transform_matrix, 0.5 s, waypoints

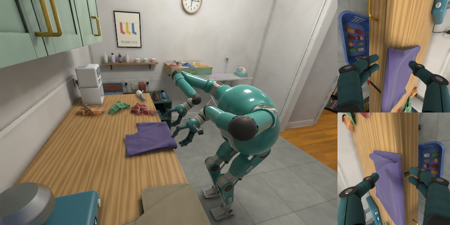R 511 -95 923, 76 -9 -64, -64 7 -77, 65, tips 0 -42 146, 12 41 146, -12 40 146. L 511 126 923, 76 9 -64, 63 7 77, 66, tips 0 42 146, 12 -41 147, -12 -41 147. Base. Camera 753 778 1433, -24 -86 -44, -97 25 3
right matrix: -0.113 -0.636 0.763 0.511 -0.994 0.070 -0.088 -0.095 0.003 -0.768 -0.640 0.923; gripper: 0.065; thumb: 0.000 -0.042 0.146; index: 0.012 0.041 0.146; middle: -0.012 0.040 0.146
left matrix: -0.118 0.635 0.763 0.511 0.993 0.071 0.094 0.126 0.006 0.769 -0.639 0.923; gripper: 0.066; thumb: 0.000 0.042 0.146; index: 0.012 -0.041 0.147; middle: -0.012 -0.041 0.147
base: 0.000 0.000 0.000

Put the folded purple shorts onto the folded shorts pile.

right matrix: -0.134 -0.527 0.839 0.518 -0.991 0.071 -0.113 -0.093 0.000 -0.847 -0.532 0.898; thumb: 0.000 -0.041 0.146
left matrix: -0.137 0.532 0.835 0.517 0.991 0.067 0.120 0.128 0.008 0.844 -0.537 0.898; thumb: 0.000 0.042 0.145
